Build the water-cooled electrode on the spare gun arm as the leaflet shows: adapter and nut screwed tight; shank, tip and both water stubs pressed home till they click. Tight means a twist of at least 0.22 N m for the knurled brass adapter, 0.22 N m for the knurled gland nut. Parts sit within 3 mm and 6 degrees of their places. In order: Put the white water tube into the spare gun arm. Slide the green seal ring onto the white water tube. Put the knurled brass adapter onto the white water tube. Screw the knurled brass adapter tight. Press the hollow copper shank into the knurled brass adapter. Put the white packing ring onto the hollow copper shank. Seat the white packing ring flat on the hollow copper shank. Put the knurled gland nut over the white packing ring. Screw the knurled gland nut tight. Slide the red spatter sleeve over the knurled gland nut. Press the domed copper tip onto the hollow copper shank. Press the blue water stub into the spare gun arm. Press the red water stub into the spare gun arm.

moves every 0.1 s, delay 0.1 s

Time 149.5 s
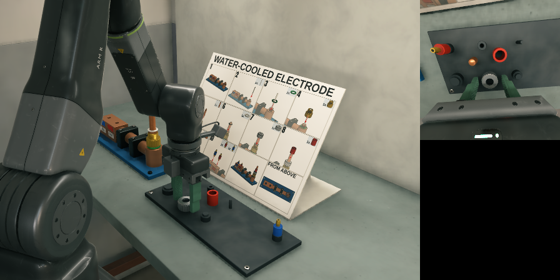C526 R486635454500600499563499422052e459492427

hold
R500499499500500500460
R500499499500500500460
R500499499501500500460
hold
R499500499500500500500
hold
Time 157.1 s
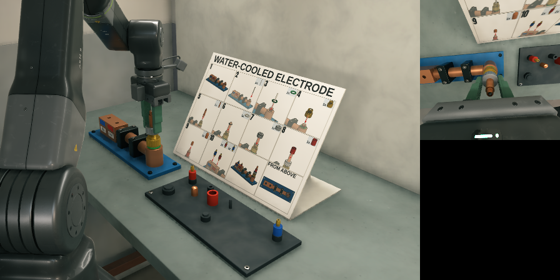C526 R462612505500600500563500422035e442495435

hold
R501502498500523500500
R501502498500546500500
R501501498500554500500
R501501498500554500500
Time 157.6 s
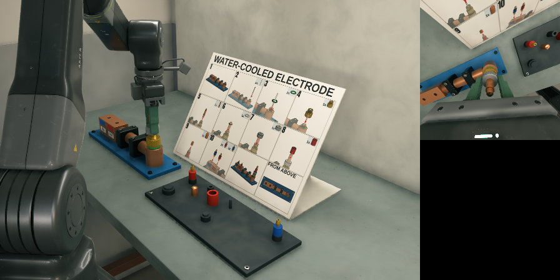C526 R462612505500600500524500403035e442495435

R500501498500554500500
R500501498500555500500
R500501497500555500500
R501501497500555500500
R501501497500555500500
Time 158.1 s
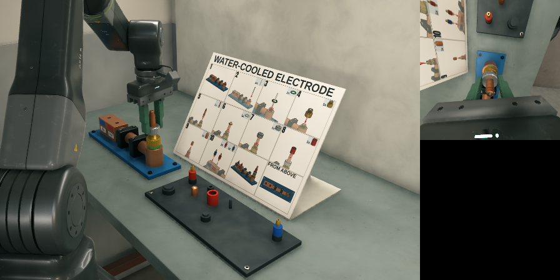C526 R462612505500600500429500430035e442495435

R500500497500551500500
R500500497500532500500
hold
hold
hold
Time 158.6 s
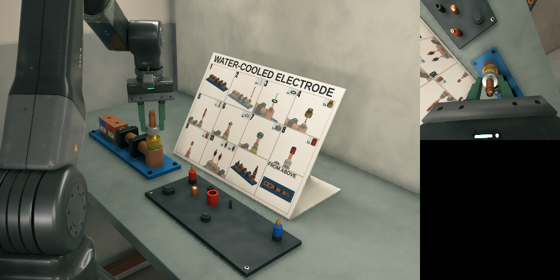C526 R462612505499600500402500481035e442495435

R500500497499500500514
R500500497499500500512
hold
hold
R500500498
hold
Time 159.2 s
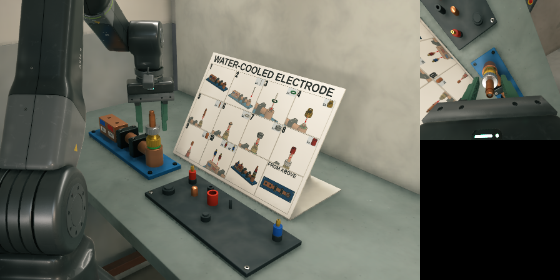C526 R462613504500600499402499481047e442495435

R500498499500497500500
R501497500500492500500
R501496500501479500500
R500498499501462500500
R500499498500451500500
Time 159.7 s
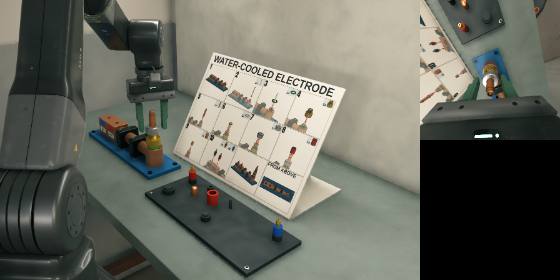C526 R462612505500600500409500458047e443495435

R500499498500447500500
R500499499500447500500
R500499498500447500500
R500500498500447500500
R500499499500448500500
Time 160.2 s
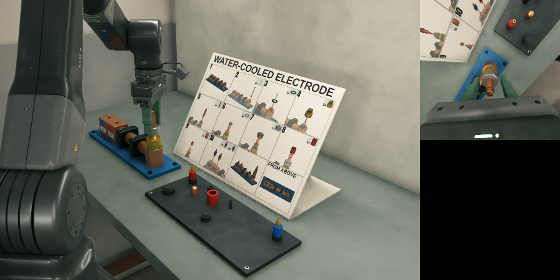C526 R462612505500600499487500401047e442495435

R500499499500448500500
R500499498500447500500
R501500498500447500500
R501500499500447500500
R501499499500447500500
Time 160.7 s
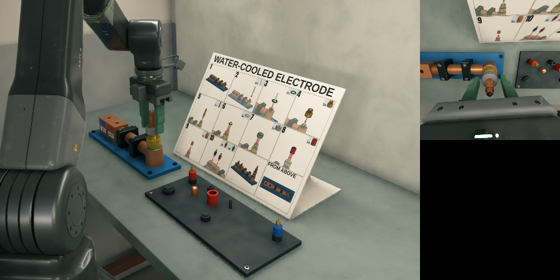C526 R463612505501600500577499436047e442495435

R501499499500447500500
R500499498500447500500
R500499499500448500500
R500499499500448500500
R500499498500447500500
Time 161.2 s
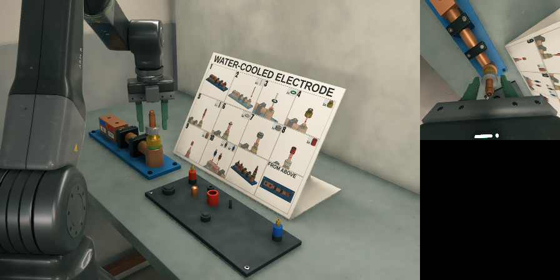C526 R463612505500600500595500530047e443495435

R500499498500447500500
R500499498500447500500
R500500498500447500500
R500499498500447500500
R501499499500447500500
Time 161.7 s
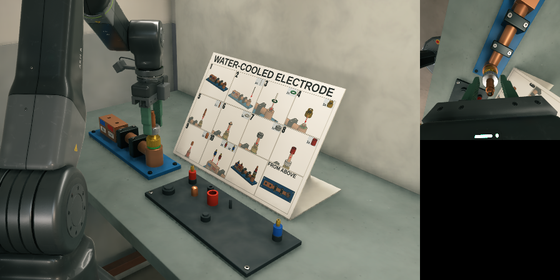C526 R462612505500600500524500597047e443495435

R501499499501448500500
R500499499501448500500
R499499499500447500500
R500499499500447500500
R500499499500447500500
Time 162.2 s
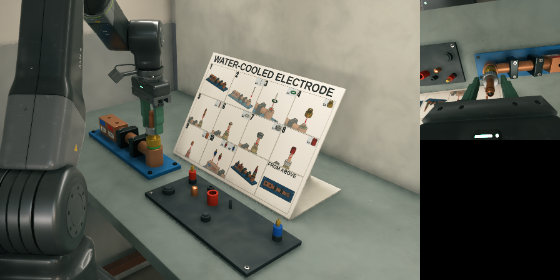C526 R462612505500600500431500572047e443495435

R500499498500459500500
R500499498500481500500
hold
hold
R500499499500500500460
R500499499500500500460
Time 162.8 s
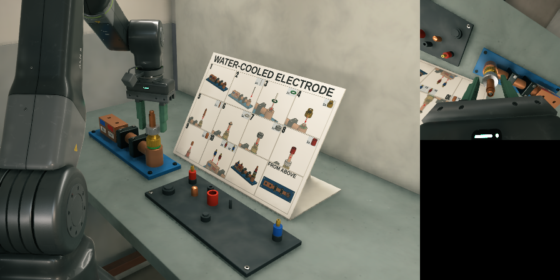C526 R463612504500600500406500533047e443495435

R500500499500500500460
R500499499500500500460
R501499498500500500490
R501499498501500500490
R501499498500513500490
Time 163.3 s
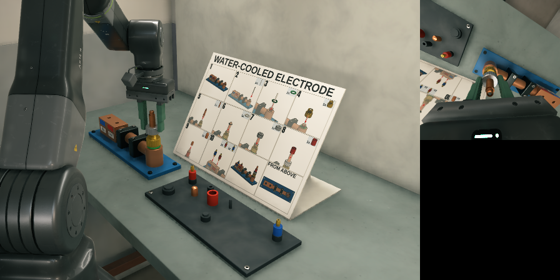C526 R462612505500600500405500533035e442495435

R501499498500534500500
R501499498500549500500
R501499498500554500500
R501499498500555500500
R501499498500554500500
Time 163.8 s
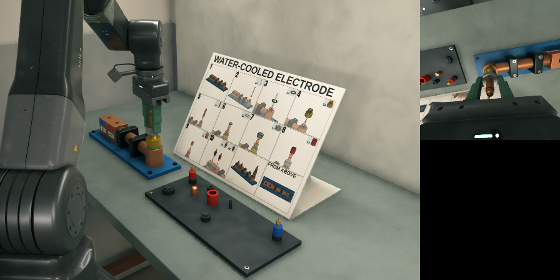C526 R462612505500600500453500588035e443495435

R501499498500554500500
R501499498500555500500
R501499498500555500500
R501499498500554500500
R501499499500554500500
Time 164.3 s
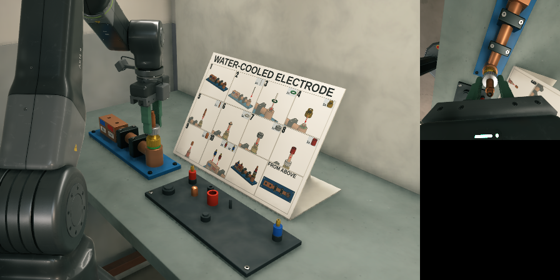C526 R462612505500600500551500586035e443495435

R501499499500555500500
R501499498500555500500
R501499498500554500500
R501499498500554500500
R501499498500555500500
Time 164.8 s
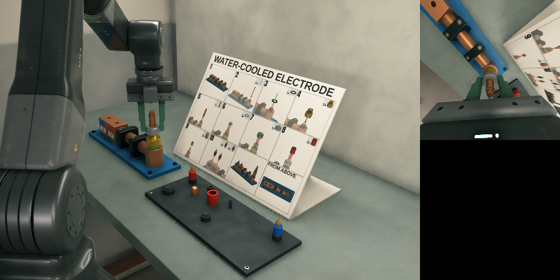C526 R462612505500600500600500501035e443495435

R500500498500555500500
R501500498500554500500
R501500497500554500500
R500499497500555500500
R500499498500554500500
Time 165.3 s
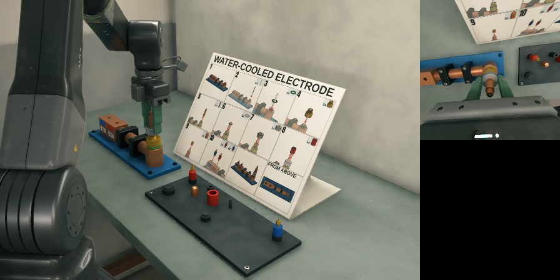C526 R462612505500600500552500414035e443495435

R500499498500554500500
R501499498500554500500
R501499498500554500500
R501500498500554500500
R501500498500554500500
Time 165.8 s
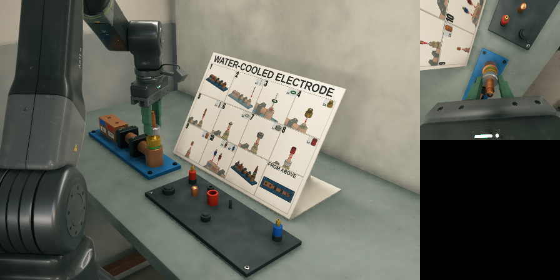C526 R462612505500600500453500412035e442495435

R501500499500554500500
R501499498500554500500
R501499498500542500500
R501499498500520500500
hold
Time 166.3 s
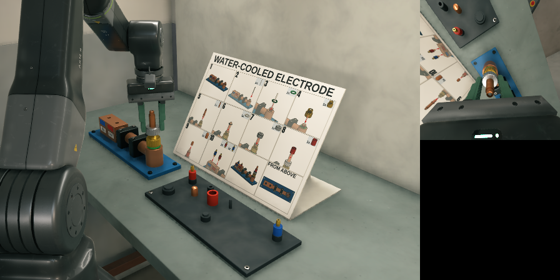C526 R462612505500600500402500480035e442495435

hold
R501499498500500500514
R501499498500500500512
hold
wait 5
R499499499500496500500
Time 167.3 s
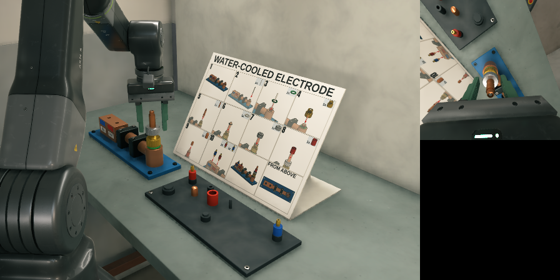C526 R463612504500600500402500482047e443495435

R499499499500477500500
R500499499500457500500
R501499499500448500500
R501499498500446500500
R501499498500446501500
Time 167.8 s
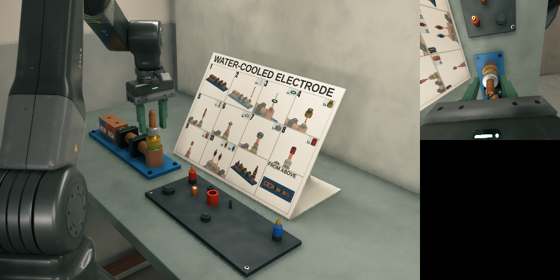C526 R463612505500600499426500433047e442495436

R501499499500446501500
R500499499500446500500
R500499499501447500500
R500499498501447500500
R500499498500446500500
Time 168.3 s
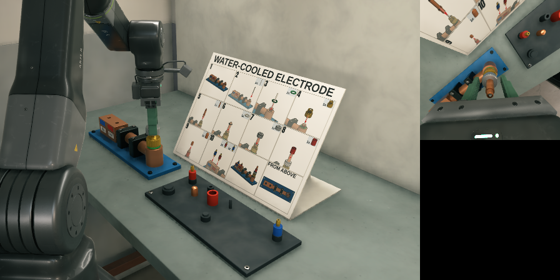C526 R463612505500600500519500402047e443495435

R499500499500446500500
R499500499500446500500
R500499498500446500500
R500499498500446500500
R500499498500447500500
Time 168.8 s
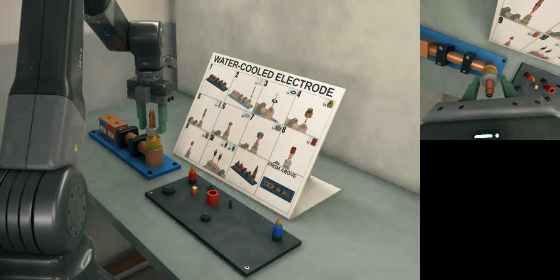C526 R463613505500600500594500466047e443495435

R500499499500447500500
R500499499500446500500
R500499499500446500500
R500498498501446500500
R500498498501446500500
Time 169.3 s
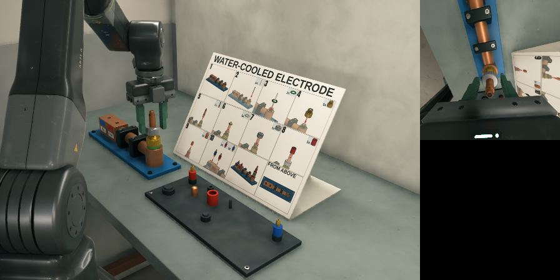C526 R462613505500600500578500563047e443495436

R500499498500446500500
R500500499500446500500
R500500499500447500500
R501499499501447500500
R501499499501446500500
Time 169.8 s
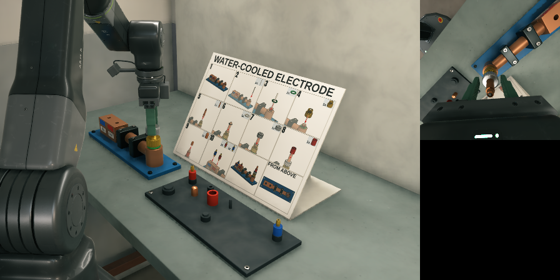C526 R462613505500600500487500599047e443495436

R501499498500446500500
R500499498500446500500
R500499499500450500500
R500499499500469500500
hold
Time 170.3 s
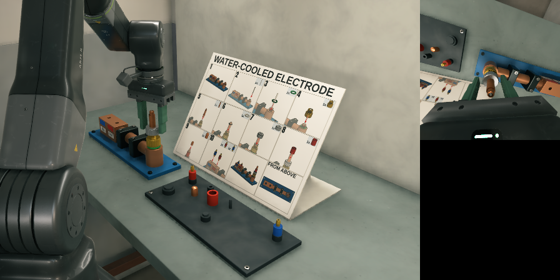C526 R463612504500600500409500542047e443495436

R500499498501499500500
R500499498501500500460
R500499498500500500460
R500499499500500500460
R501499499500500500465
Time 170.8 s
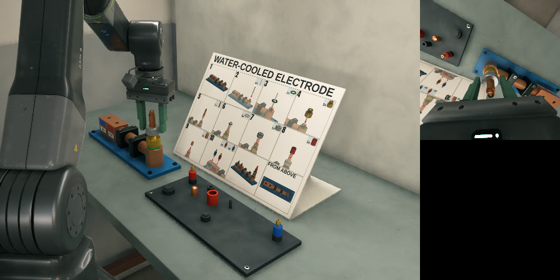C526 R462612504499600500406499533035e442495435

R501499499500504500500
R501499499500523500500
R501499499500543500500
R501499499500553500500
R501499499500555500500
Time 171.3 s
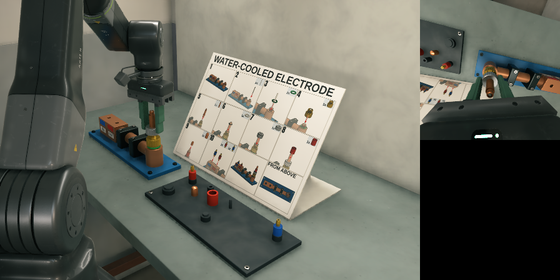C526 R462612504499600500422500562035e443495435

R501499498500554500500
R502499498500554500500
R501499498500555500500
R501499498500555499500
R501499498500554500500
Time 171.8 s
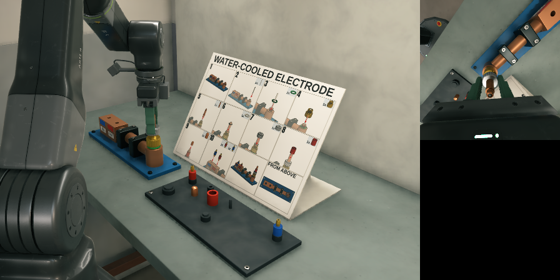C526 R462613505499600501513500599035e443495435

R501499498500554500500
R501499497499555500500
R501499497499555500500
R501499497499554500500
R501499497499554500500
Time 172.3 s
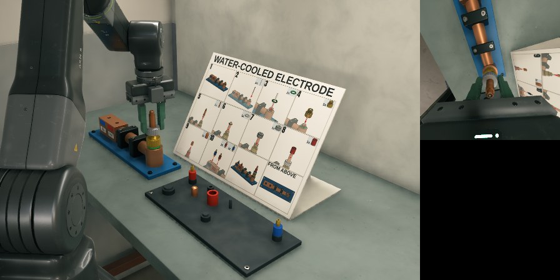C526 R462613505500600501592500540035e443495435

R501499497499555500500
R501499496499555500500
R501499497500554500500
R501499497500554500500
R501499497500554500500
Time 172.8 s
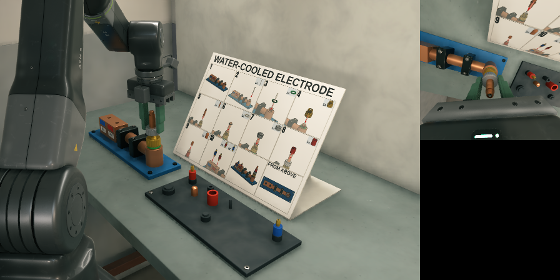C526 R463613505501600500582500442035e442495435

R501499497500555500500
R500499498500555501500
R500499498500554501500
R500499498500554500500
R500499499500554500500
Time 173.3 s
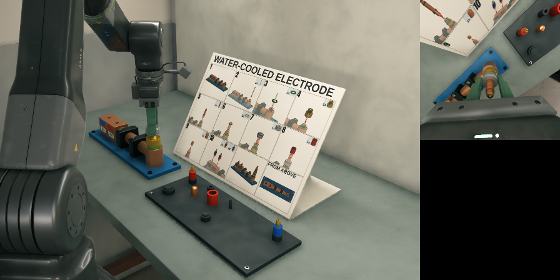C526 R463613505500600500493500400035e443495436

R500499499500554500500
R500499499500554500500
R500499499500554500500
R500499499500550500500
R500499499500531500500
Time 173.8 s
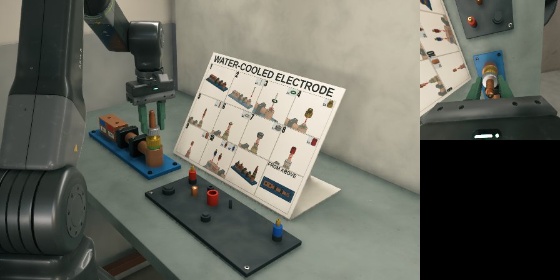C526 R462613504500600500411500455035e443495436

R500499499500511500500
hold
hold
R501499499500500500514
R501499499500500500512
hold
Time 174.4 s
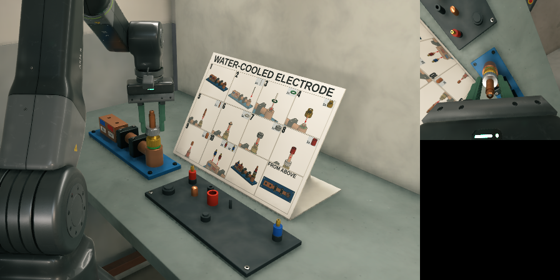C526 R462613504500600500402500482035e443495436

hold
R500499499
hold
R500499499500496500500
R500499499500477500500
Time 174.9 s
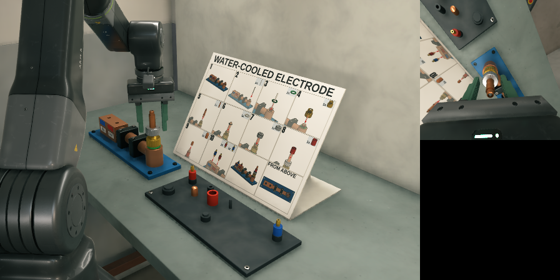C526 R462613505500600500402500481047e443496436

R500499498500457500500
R500499498500448500500
R500499499500446500500
R501500499500446500500
R501500499500446501500
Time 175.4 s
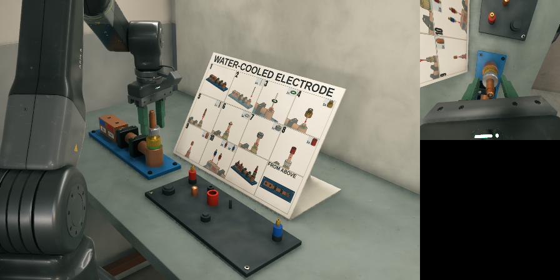C526 R462613505500600499450500414047e442496436

R500499498500446501500
R500498498500446500500
R500498499501447500500
R500499499500447500500
R501499498500446500500
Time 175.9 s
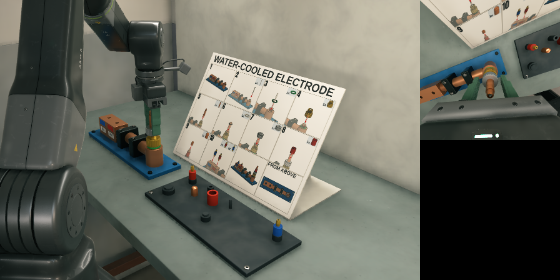C526 R463613505500600500548500412047e443495436

R500500498500446500500
R500500499500446500500
R500499499500446500500
R500499499500446500500
R500499498500447500500
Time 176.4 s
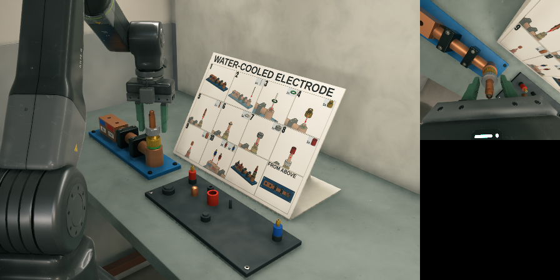C526 R463613505500600500600500496047e443496436

R500499498500447500500
R499498498500446500500
R499499498500446500500
R500499499500446500500
R500499499500446500500
